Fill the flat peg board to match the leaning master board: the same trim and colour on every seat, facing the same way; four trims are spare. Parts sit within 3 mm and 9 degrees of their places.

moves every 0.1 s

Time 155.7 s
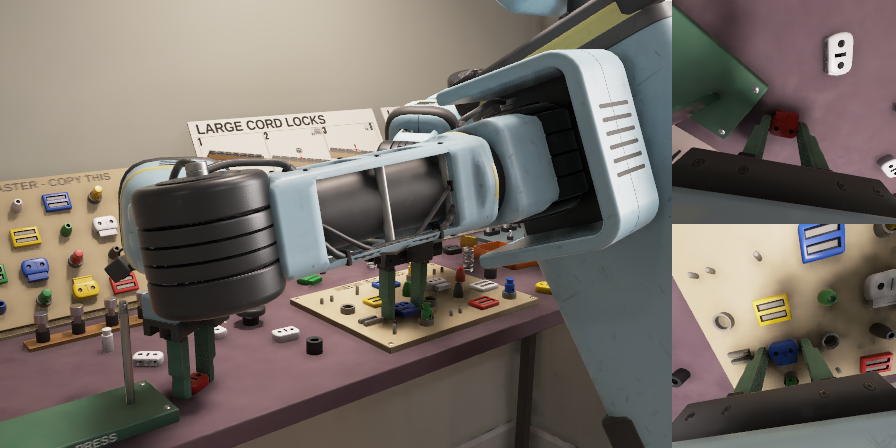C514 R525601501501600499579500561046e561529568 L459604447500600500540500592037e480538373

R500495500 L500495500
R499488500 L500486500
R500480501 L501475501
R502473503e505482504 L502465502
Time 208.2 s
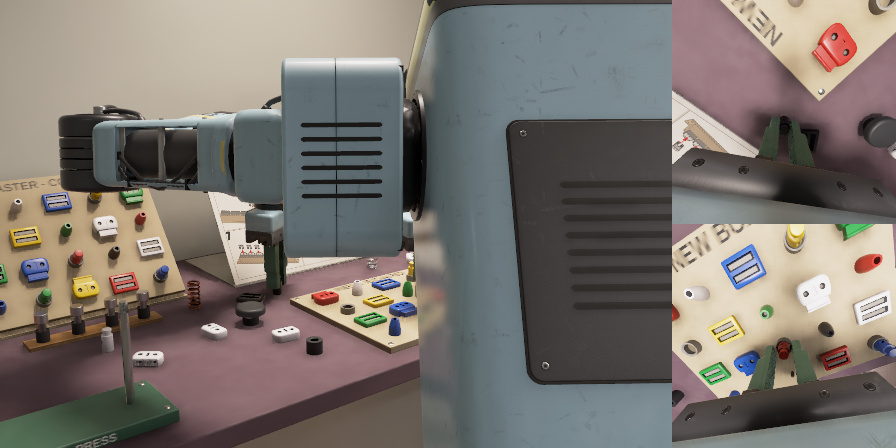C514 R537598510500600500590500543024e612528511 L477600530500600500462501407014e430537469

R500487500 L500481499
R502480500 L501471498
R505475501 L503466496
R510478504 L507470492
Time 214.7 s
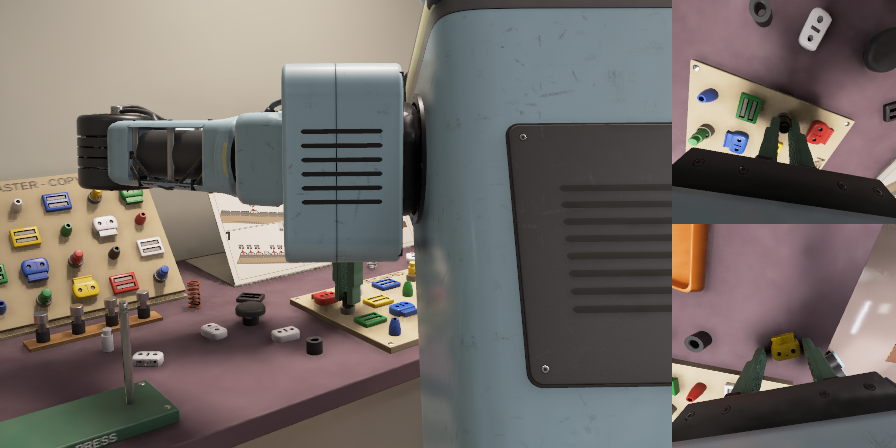C514 R587603532500600500590500457045e657528507 L505597503500600501429500570016e433537475

hold
hold
R500496500 L500496500
R500487500500500500492 L501491500
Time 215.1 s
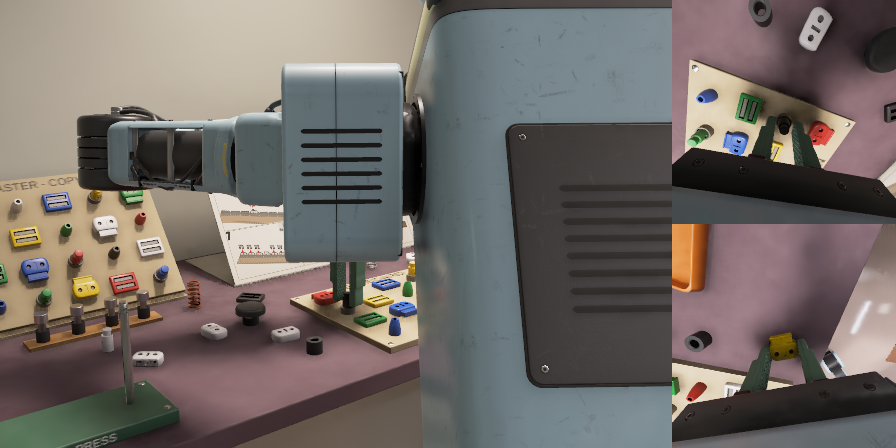C514 R587603532500600500590500457036e657527507 L505598503500600501429500570024e433537475

R499476499 L501485500
R496467498e501482498 L500479500
R492466495e497479499 L499478500
R489473491 L499483499
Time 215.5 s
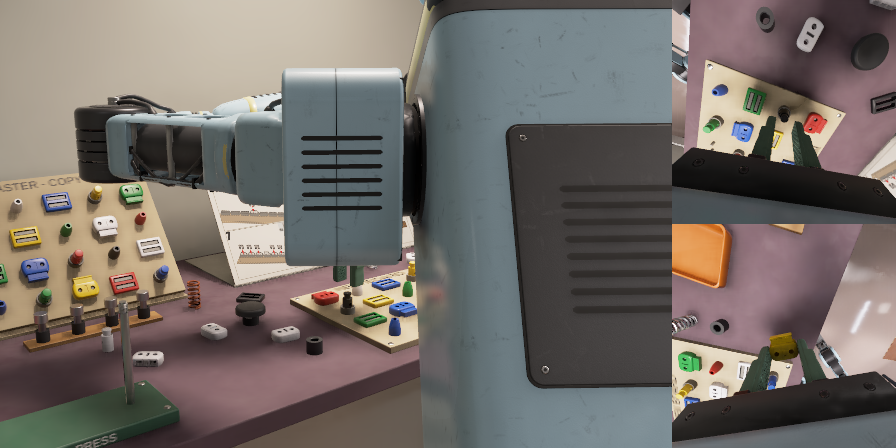C514 R585590531500600500590500457036e657520506 L506589503501600501429500570024e433534475

R490484492 L500490500
R495494496 L500497500
hold
L500500500
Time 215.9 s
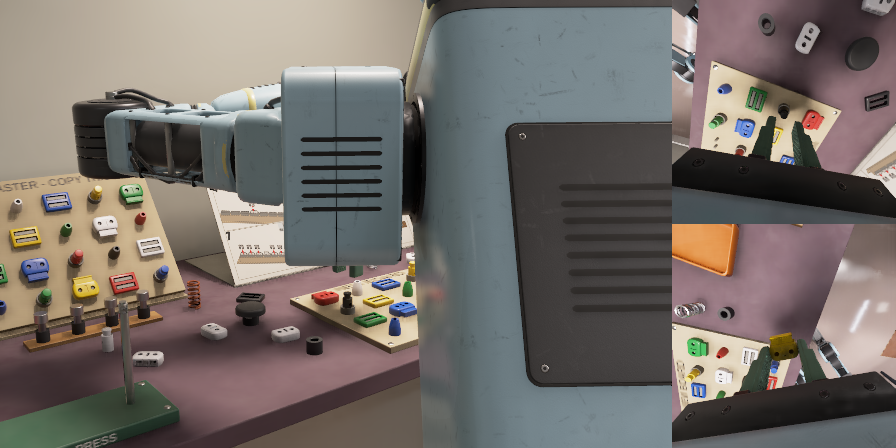C514 R582585529500600500590500457036e655518507 L505586503501600501429500570024e433532475

hold
R497500498500497500500
R491500495500491500500
R486500492500486500500
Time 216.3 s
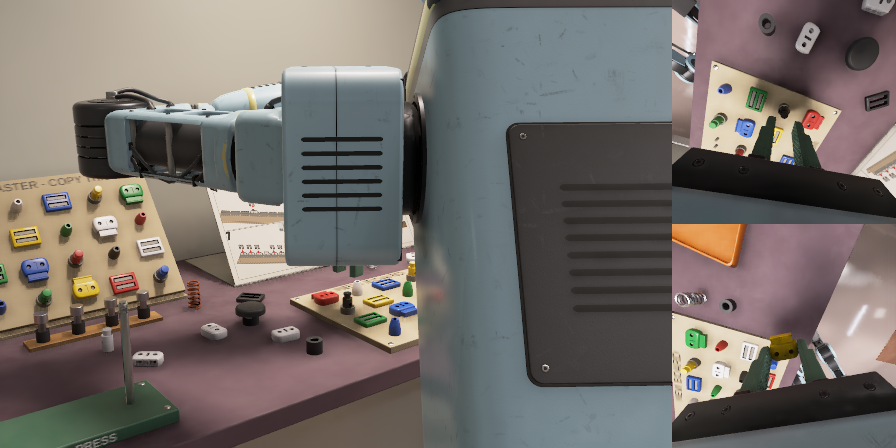C514 R581585528500600500593500463036e654518507 L505586503500600501429500570024e433532475

R484500490500484500500
R482500487500483500500
R480500485500483500500
R477500484500483500500e480498505
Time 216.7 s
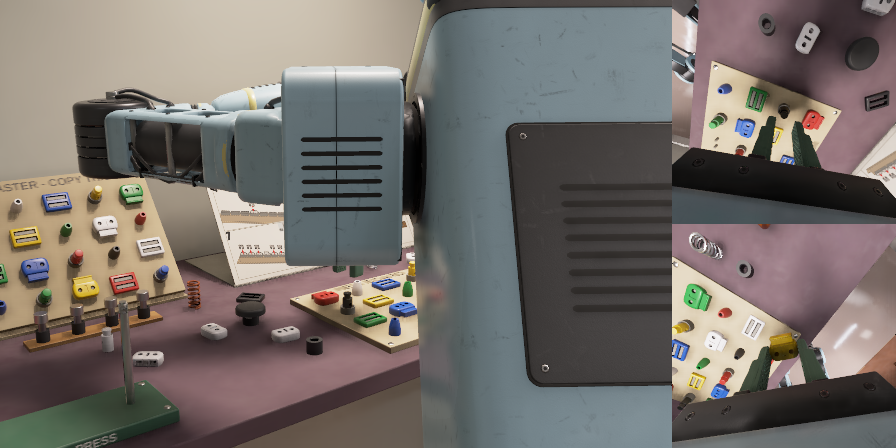C514 R572585521500600500600500491036e648519509 L505586503500600501429500570024e433532475

R476500484500483500500e480495504
R476499484500483500500e480497504
R478500483500483500500
R478500483500483501500
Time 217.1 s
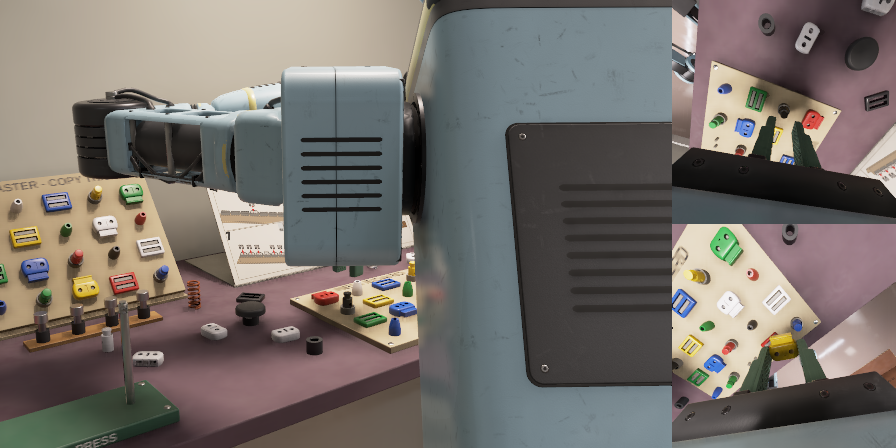C514 R561585514500600500599500517036e639518511 L505586503500600501429500570024e433532475

R478501482500483501500
R477501482500483500500
R477502483500483500500
R478503485500483500500
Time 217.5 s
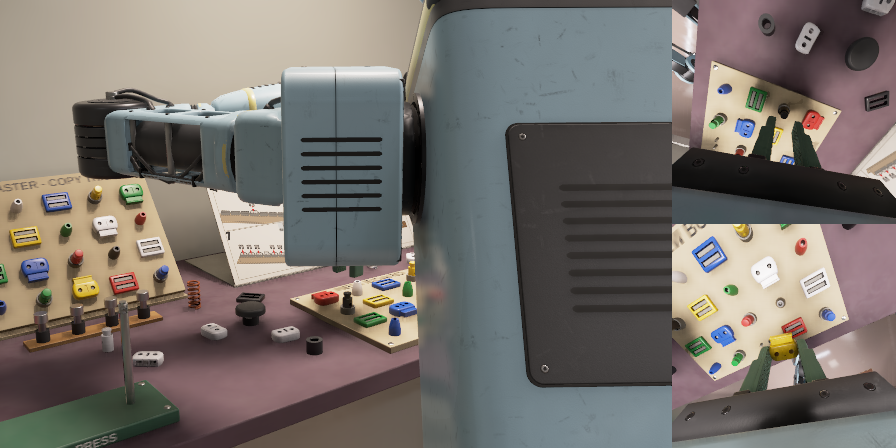C514 R553586507500600500592500539036e629519512 L505586503500600501429500570024e433533475

R480505486501483500500
R483510488501485501500
R487515491500488501500e485505500
R492515495500492500500e489506500
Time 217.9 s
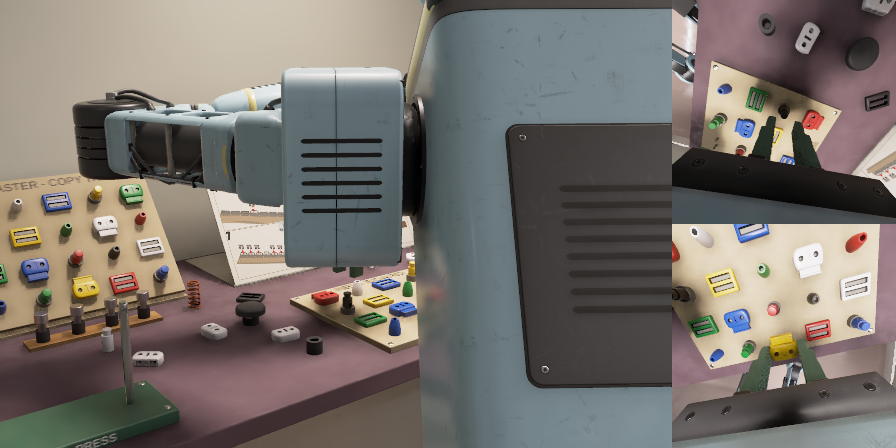C514 R545591501499600501580500560036e621521512 L505586503500600501429500570024e433533475

R497512498500496500500e494506500
R500509499e498504500
R500506500e501505501
Re499503501 Le500500500
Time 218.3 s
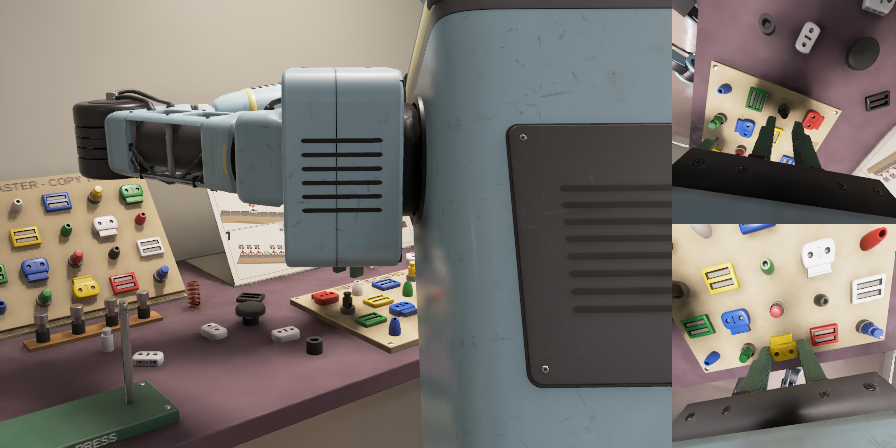C514 R544594501499600501578500562036e619524512 L505587503500600501429500570024e433533475

R500500500
hold
hold
hold
R501504500
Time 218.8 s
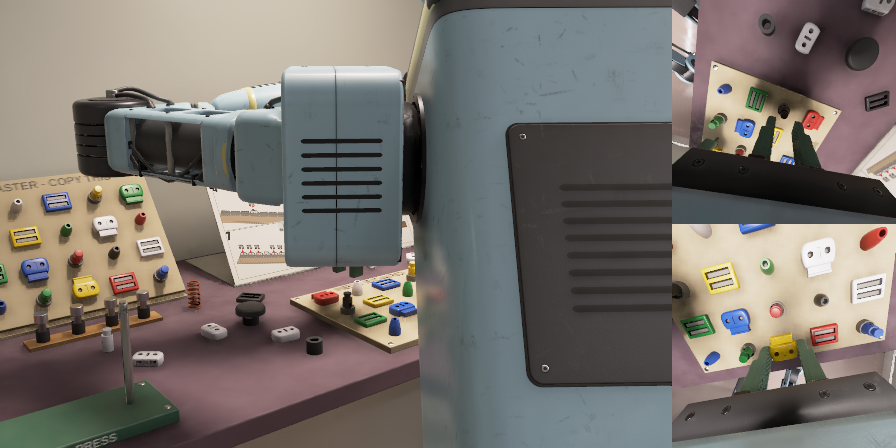C514 R544594501499600501579500562036e620524512 L505586503500600501429500570024e433532475

R501508500
R501509500
R500508500
R500507500
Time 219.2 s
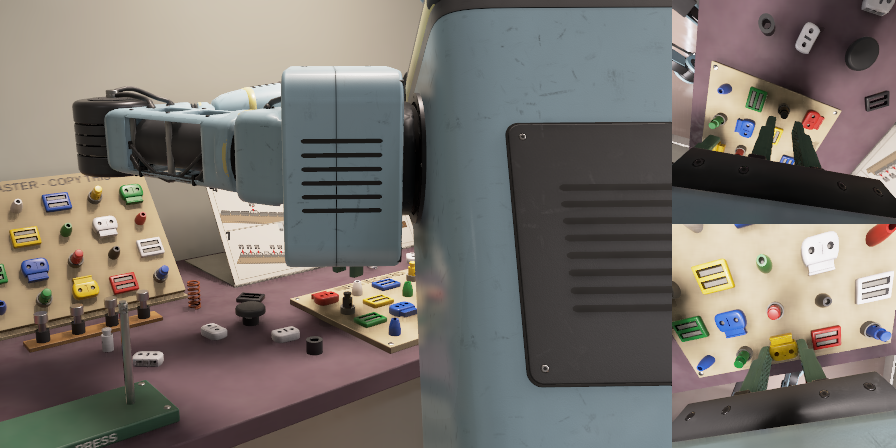C514 R545598501499600501579500562036e620526512 L505586503500600501429500570024e433532475

R500506500
R500505501
R500504501
R500503501
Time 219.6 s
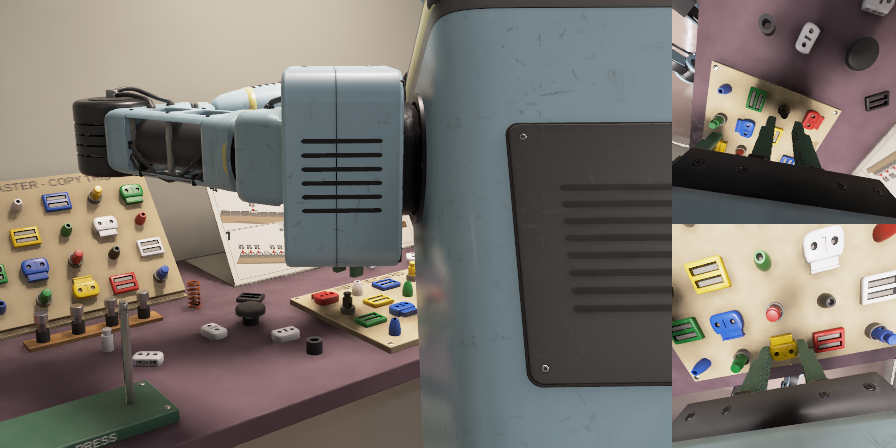C514 R545600501500600501579500562036e619527512 L505586503500600501429500570024e433532475

hold
hold
hold
R500500501500500500514
R500500501500500500510
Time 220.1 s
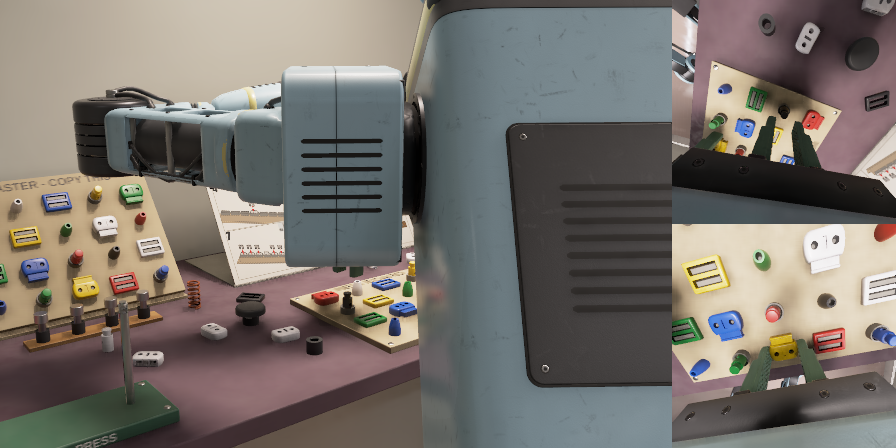C514 R545600501500600500578500562036e619528512 L505586503500600501429500570024e433532475

hold
hold
R500495499
R500486500
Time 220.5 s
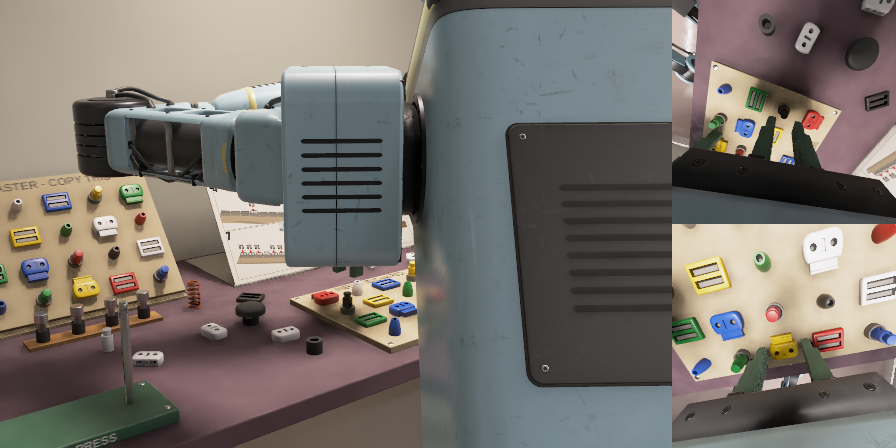C514 R545600501500600500578500562046e620527512 L505586503500600501429500570024e433532475

R500476499
R501467497e502479498
R502460491500500500540e503474497
R501457483500500500540e502475496
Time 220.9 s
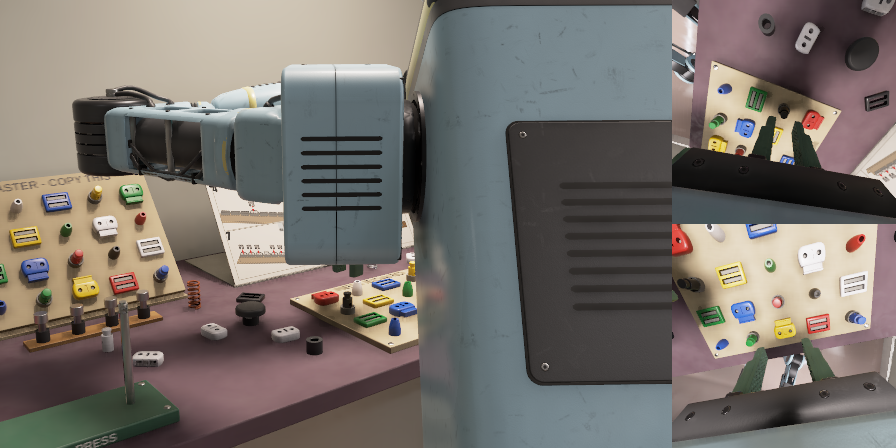C514 R545583498499600501578500562056e621519512 L505586503501600501429500570024e433532475

R500458478499500499540e497476495
R499460477499500499540e496476494
R498464479500500500532
R499472482
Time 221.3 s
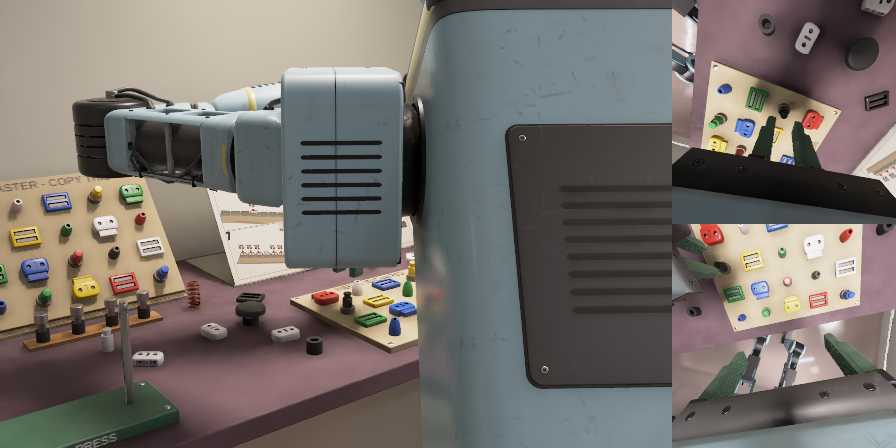C514 R545566488500600501579500562110e620508509 L505586503500600501429500570024e433532475

R500484488499500499500
R500494495
hold
hold
hold
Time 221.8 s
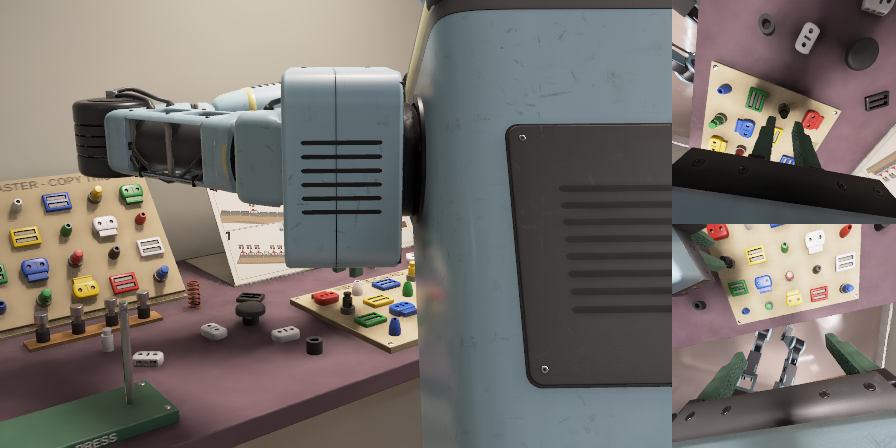C514 R545564486501600500579500562110e619506508 L505586503500600501429500570024e433532475

L498487497500500500511
L494474493500500500540
L486467486500500500539
L479465479499500500540
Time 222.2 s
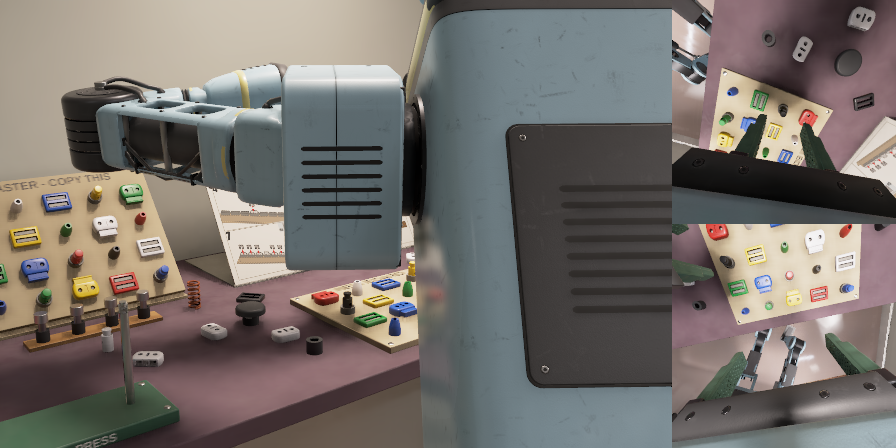C514 R545564486501600500579500562110e619506508 L502577500501600501429500570055e430529471

L475468473499500500540
L475474471500500500540
L481484477500500500526
L487492485
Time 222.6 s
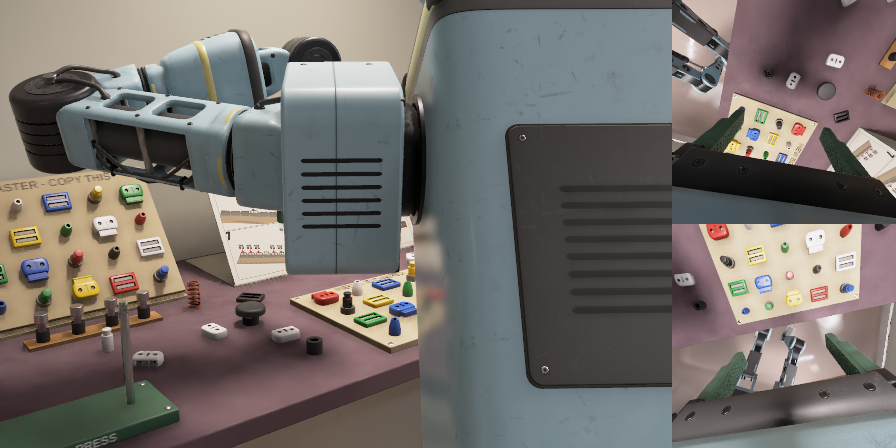C514 R545564486501600500579500562110e619506508 L493566488501600501428500570110e423526456

L494497493
hold
hold
hold
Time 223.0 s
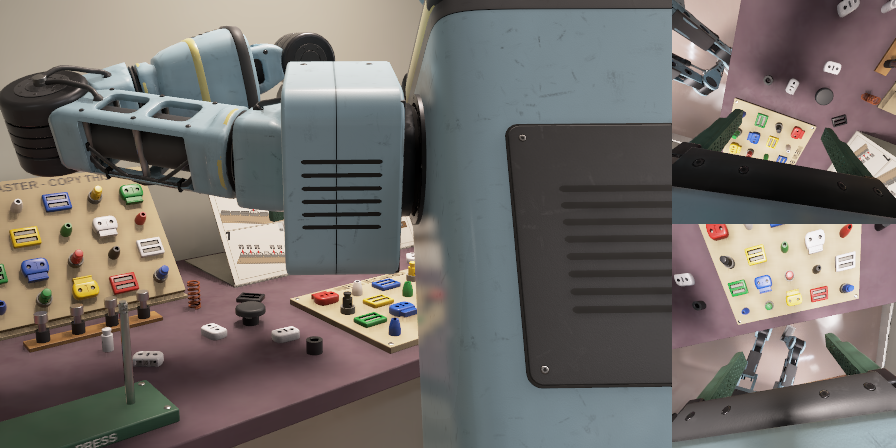C514 R545564486501600500579500562110e619506508 L491565486501600501429500570110e422526454

hold
hold
hold
hold
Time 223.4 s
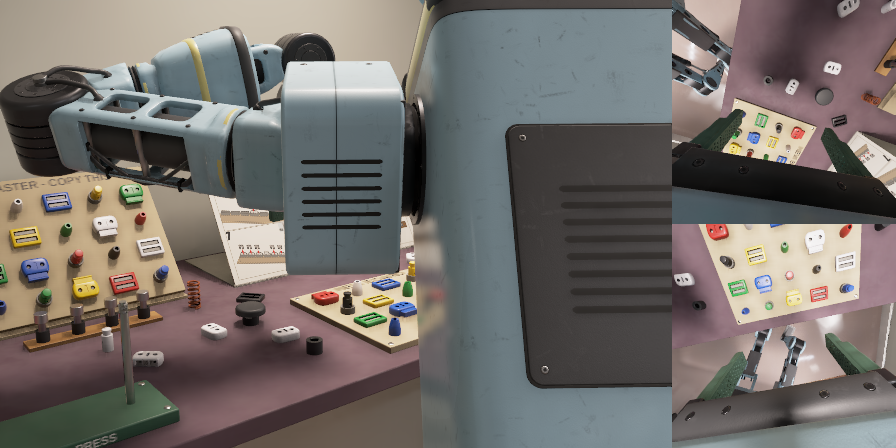C514 R545564486501600500579500562110e619506508 L491565486501600501428500570110e422526454

hold
hold
hold
hold
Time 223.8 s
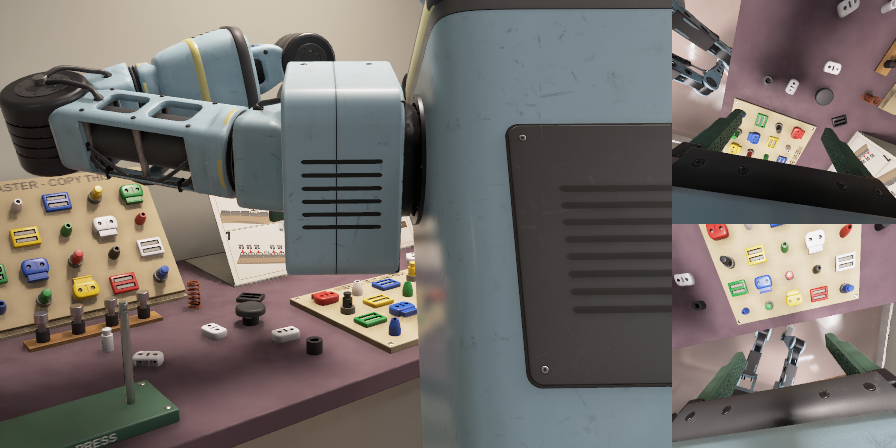C514 R545564486501600500579500562110e619506508 L491565486501600501428500570110e422526454

done
